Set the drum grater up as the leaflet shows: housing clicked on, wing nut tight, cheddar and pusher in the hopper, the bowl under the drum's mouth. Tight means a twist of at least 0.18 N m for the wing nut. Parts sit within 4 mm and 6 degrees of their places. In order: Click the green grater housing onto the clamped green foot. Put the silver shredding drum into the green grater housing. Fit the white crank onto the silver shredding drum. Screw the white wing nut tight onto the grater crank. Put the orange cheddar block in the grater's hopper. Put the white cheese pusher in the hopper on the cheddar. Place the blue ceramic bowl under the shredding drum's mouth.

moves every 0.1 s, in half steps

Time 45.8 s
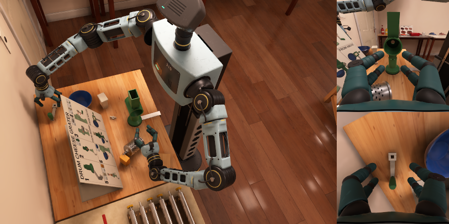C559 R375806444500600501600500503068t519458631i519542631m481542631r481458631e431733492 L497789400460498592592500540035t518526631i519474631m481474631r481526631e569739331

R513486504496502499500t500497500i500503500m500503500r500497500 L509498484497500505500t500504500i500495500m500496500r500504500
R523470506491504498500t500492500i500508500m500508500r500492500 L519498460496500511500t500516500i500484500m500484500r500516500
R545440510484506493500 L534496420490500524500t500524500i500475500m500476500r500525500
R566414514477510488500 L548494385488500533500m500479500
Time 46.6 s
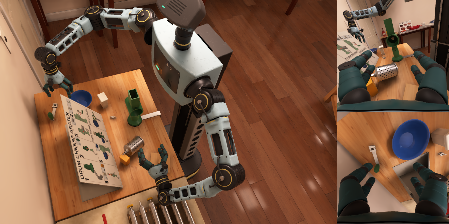C559 R394785446509598481599489493083t519450631i519550631m481550631r481450631e434727516 L508789372461497592588528538086t518551631i519449631m481450631r481551631e575732330

R648406495490522469500 L526496440
R656424483502524467500
R662446462517524470500 L506498489499500504500
R662462443527524473500
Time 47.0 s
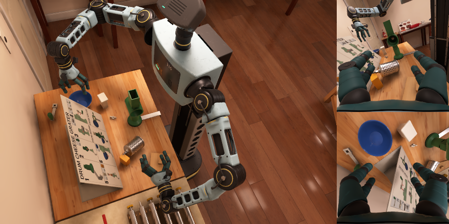C559 R417773443520596480595476480083t519450631i519550631m481550631r481450631e436724524 L511788367461497592586534537086t518551631i519449631m481449631r481551631e576731330

R658472422539522479500e466516407 L502500500
R653478405546522485500e459514365
R644480390548522493500
R638484379547520501500
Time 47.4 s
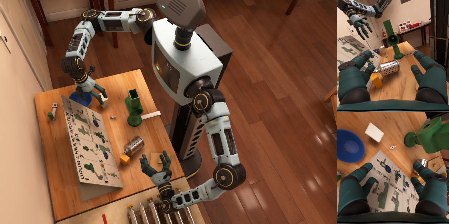C559 R438770431526596497590474465083t519450631i519550631m481550631r481450631e431726508 L511788366461497592586534537086t518551631i519449631m481449631r481551631e576731330

R634492376538520509500
R632502376529522515500e508486313
R631524382516522521500e521484339
R629548393505524528500
